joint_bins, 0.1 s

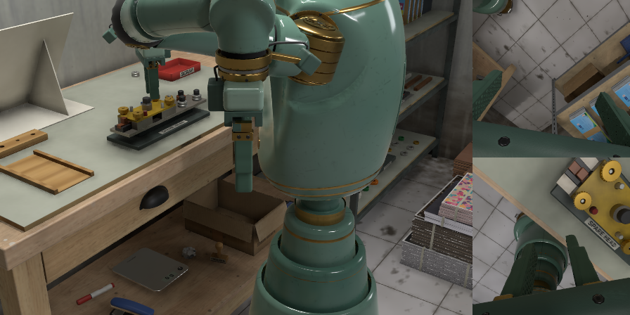R joints 93 17 -78 108 -135 127 26, 398 -21 164, 0 1 -100, 33 -94 -1, 35. L joints 112 15 67 111 24 128 3, 185 577 276, 0 0 -100, 0 100 0, 110. Torso joints 330. Base. Camera 181 1317 638, 2 -90 -43, -100 -1 -1

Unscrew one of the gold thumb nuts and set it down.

123 130 131 126 123 131 161 81 128 128 128 128 128 128 128 255 128 128 128 128
